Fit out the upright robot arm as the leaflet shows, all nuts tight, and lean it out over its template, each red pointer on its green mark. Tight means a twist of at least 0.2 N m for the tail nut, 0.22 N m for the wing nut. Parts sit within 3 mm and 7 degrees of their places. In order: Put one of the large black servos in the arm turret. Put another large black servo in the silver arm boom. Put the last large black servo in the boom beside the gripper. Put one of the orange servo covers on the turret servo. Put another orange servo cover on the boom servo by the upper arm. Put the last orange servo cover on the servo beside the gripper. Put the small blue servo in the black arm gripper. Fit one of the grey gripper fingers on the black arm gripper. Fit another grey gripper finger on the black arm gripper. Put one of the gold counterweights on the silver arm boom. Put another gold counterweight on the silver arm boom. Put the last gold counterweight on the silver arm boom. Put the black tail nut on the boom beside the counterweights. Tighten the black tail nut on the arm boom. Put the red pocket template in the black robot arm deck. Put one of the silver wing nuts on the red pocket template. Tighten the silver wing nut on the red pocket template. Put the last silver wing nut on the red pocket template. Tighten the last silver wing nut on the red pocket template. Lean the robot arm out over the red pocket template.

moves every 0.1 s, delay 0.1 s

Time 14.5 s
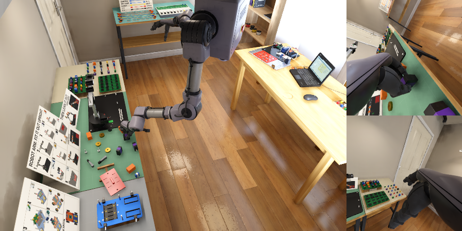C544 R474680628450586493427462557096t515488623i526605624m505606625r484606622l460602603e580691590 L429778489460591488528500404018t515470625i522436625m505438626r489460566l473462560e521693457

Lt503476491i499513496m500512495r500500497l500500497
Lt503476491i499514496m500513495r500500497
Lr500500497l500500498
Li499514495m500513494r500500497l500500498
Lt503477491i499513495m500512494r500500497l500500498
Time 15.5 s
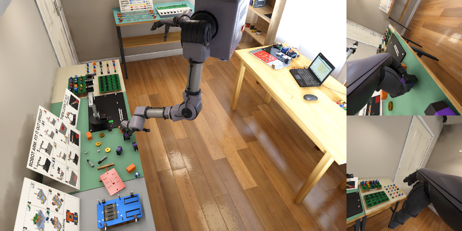C544 R474680628450586493427462557096t515488623i526605624m505606625r484606622l460602603e580691590 L429777489460591488528500404015t515469624i522438625m505440625r488459557l473462553e521693457

L479472512502500502500t503478492i499511496m500511495
L468469518503500503500r500499499l500499499
L462468522504500503500t503479493r500499499
L460470524505499504500
L460472527506499506500
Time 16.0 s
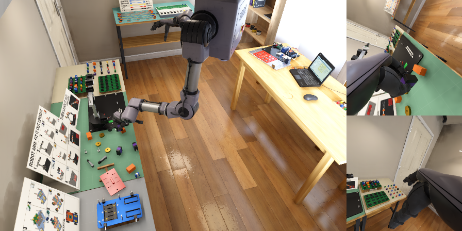C544 R474680628450586493427462557096t515488623i526605624m505606625r484606622l460602603e580691590 L416763496456590492528505404015t515468624i522438625m505439625r488458556l472460551e516693459

L463480528506500506500
L467488526505500504500
L472495521503500503500t502478492
L477499517502500502500
L485503511502500501500
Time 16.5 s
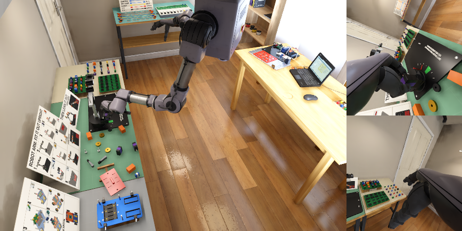C544 R474680628450586493427462557096t515488623i526605624m505606625r484606622l460602603e580691590 L397754509449586499527515405015t515469624i522438625m505440625r488457556l472460551e501691468

L490504506
L495504503
L497502501
L499501500
hold
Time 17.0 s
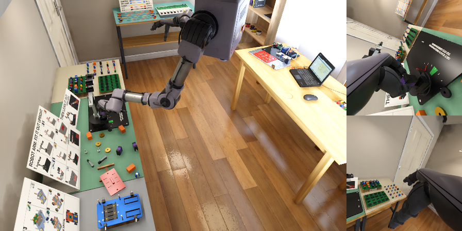C544 R474680628450586493427462557096t515488623i526605624m505606625r484606622l460602603e580691590 L392755513448586501527517405015t515469624i522438625m505440625r488457556l472460551e495689472

hold
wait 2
L500502500499500500500
L500504500498501500500
L499505500498501499500
L499505499498501499500
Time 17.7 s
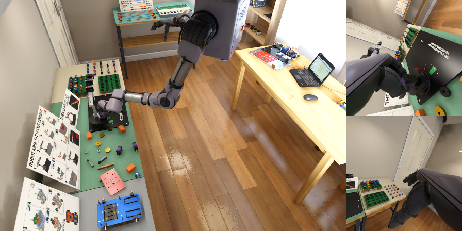C544 R474680628450586493427462557096t515488623i526605624m505606625r484606622l460602603e580691590 L392756513448586500527516405015t515469624i522438625m505440625r488457556l472460551e495689472

L500506500
L501506500
L503503499
L504501498499500500500
L502501499496500497500
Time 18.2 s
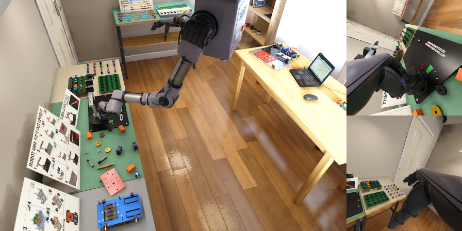C544 R474680628450586493427462557096t515488623i526605624m505606625r484606622l460602603e580691590 L392759512449586499526514404015t515469624i522438625m505440625r488457556l472460551e494689473

L499502502493501493500
L498503504491501491500
L498504504490500491500
L499505503493500494500
L500506501t504478492i499512496m500512494
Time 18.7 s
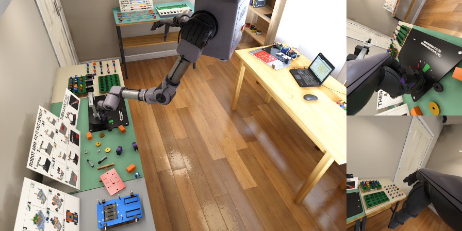C544 R474680628450586493427462557096t515488623i526605624m505606625r484606622l460602603e580691590 L392760513458590489526500403014t514468624i522438625m505439625r488457556l472460551e489686479

L501507500t505477492m500513494
L502509500
L500506499
L500506499
L500505499
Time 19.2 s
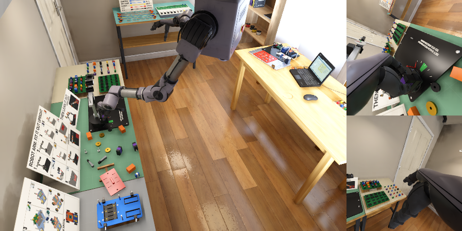C544 R474680628450586493427462557096t515488623i526605624m505606625r484606622l460602603e580691590 L391763513460591486526497403014t515468624i522439625m505439625r488457556l472460551e486685481

hold
hold
L501500500
hold
hold
hold
L501500500500500500500
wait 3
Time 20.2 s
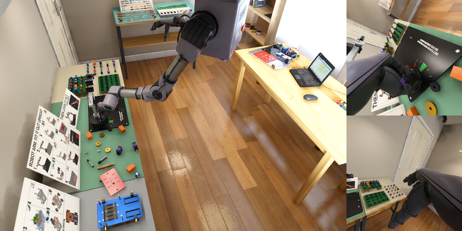C544 R474680628450586493427462557096t515488623i526605624m505606625r484606622l460602603e580691590 L391763514461591486525496403017t514470624i522438625m505438626r488457556l472460551e486684481

hold
Lt502487496i500506498m500507497
Lt500499500i500501500m500501500
Lt500501500i500499500m500499500
hold
Lt500500499i500499500m500499500
Lt500501500i500499500
Lt500504500i500496500m500496500
L499500500t501508500i501492500m500490499r500502504l500501504
Lt501506500m500491499r500503506
Li500496500m500495500r500502508l500501505
Ll500501504
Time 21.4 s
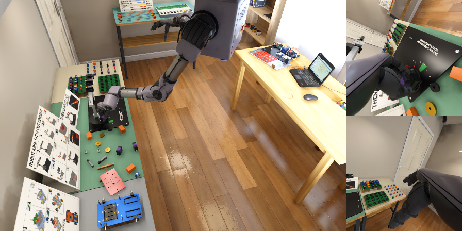C544 R474680628450586493427462557096t515488623i526605624m505606625r484606622l460602603e580691590 L391763514461591486526496403032t515477624i523430625m505429625r488459559l473461554e486684481

Lm500501500r500500504l500501504
L501497500
L502490500r500500502
L507482498502495499500t500504500i500497500m500497500
L515474494506487498500t500506500i501494500m500494500
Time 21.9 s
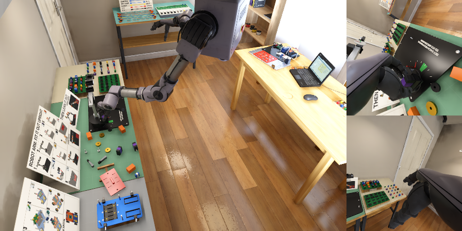C544 R474680628450586493427462557096t515488623i526605624m505606625r484606622l460602603e580691590 L392762514460591486526496403034t515478624i523429625m505429625r489460565l473462559e487685481

L527472485511477497500
L537475475515468497500
L544482466516462496500
L546492463514462495500
L545499462513462495500
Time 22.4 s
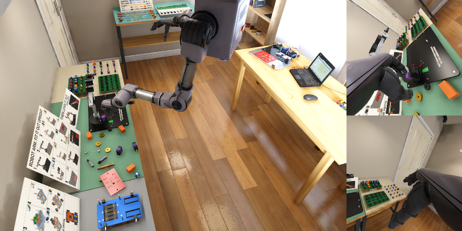C544 R474680628450586493427462557096t515488623i526605624m505606625r484606622l460602603e580691590 L407749504471595490566512426046t515483624i523423625m505423625r489460566l473462559e513693471

L545505460512462495500
L544511460510462495500
L541515459508462494500
L538518461507462493500
L531520464506465494500
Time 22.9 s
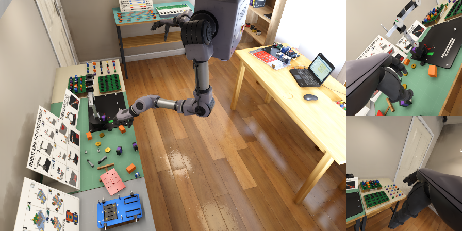C544 R474680628450586493427462557096t515488623i526605624m505606625r484606622l460602603e580691590 L431752483487599495598513488046t515483624i523423625m505423625r489460566l473462559e538692461

L524520470504469494500
L517518477503474495500
L512515484502479496500
L507511491501487497500
L503507496500492498500
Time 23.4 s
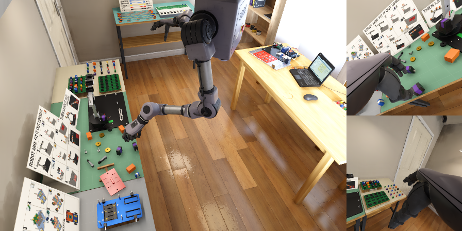C544 R474680628450586493427462557096t515488623i526605624m505606625r484606622l460602603e580691590 L444761469497600500592503540046t515483624i523423625m505423625r489460566l473462559e543690458

L501504498500496499500
L501503499500498499500
L501501498
hold
hold
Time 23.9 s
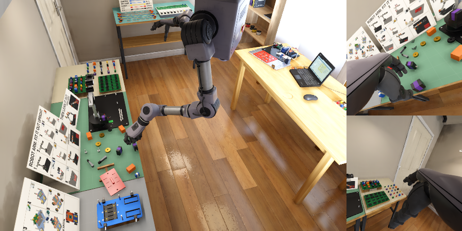C544 R474680628450586493427462557096t515488623i526605624m505606625r484606622l460602603e580691590 L445764468500600500588500547046t515483624i523423625m505423625r489460566l473462559e542691459

hold
L498508504
L497516507
L497521507
L497523504
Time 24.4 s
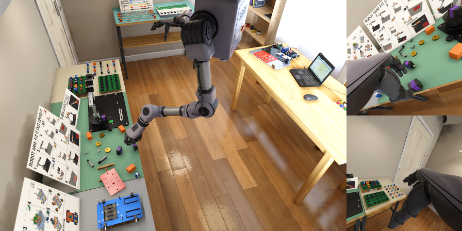C544 R474680628450586493427462557096t515488623i526605624m505606625r484606622l460602603e580691590 L444768470500600500588500547046t515483624i523423625m505423625r489460566l473462559e541691461

L498522501
L499518500t500498500i500502500m500501500
L500513500t500494500i500505500m500505500
L500509500
Li500505500m500505500
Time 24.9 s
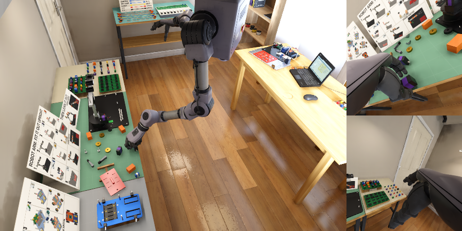C544 R474680628450586493427462557096t515488623i526605624m505606625r484606622l460602603e580691590 L444778470500600500588500547039t515480624i523426625m505425625r489460566l473462559e536692463

L500501500t500499500i500501500m500501500
Lt501491499i500505499m500504499r500500498l500500499
Lt500499500i500503500m500502500r500500499l500500501
Lt500497500i499506500m500505500r500500501
Lt499496501i499507501m500507501r500500501l500500501
Lt500492500i500505500m500510500
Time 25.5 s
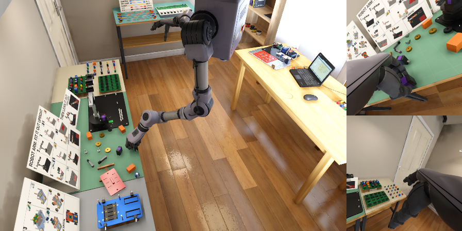C544 R474680628450586493427462557096t515488623i526605624m505606625r484606622l460602603e580691590 L443778470500600500588500547028t515474624i522432625m505431625r489460565l473462560e535693463

Lt500496500i499505500m500505500
Li500504500
Lt501492497i500506498m500504498r500500499l500500499
Lt502482494i499509496m500508496r500500497l500500497
Lt503474490i499512495m500511494
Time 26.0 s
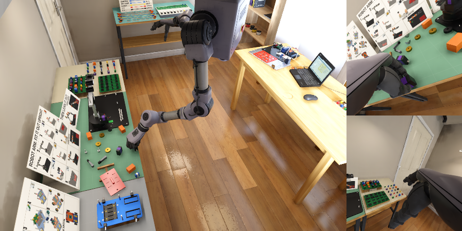C544 R474680628450586493427462557096t515488623i526605624m505606625r484606622l460602603e580691590 L443778470500600500588500547017t515470624i522438626m505438625r489460566l473462560e535693463

Lt502476491m500511495r500500497
Lr500500497l500500498
Lm500510496l500500498
Li499512496r500500497l500500498
Lr500499497l500500498
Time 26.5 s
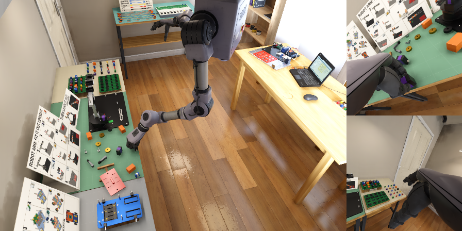C544 R474680628450586493427462557096t515488623i526605624m505606625r484606622l460602603e580691590 L444778470500600500588500547014t515468623i522439625m505439625r489460561l473462556e535693463

hold
L500495500i499513496r500499497l500499498
L499487500
L494480504
L484474511m500511495r500499499l500499498
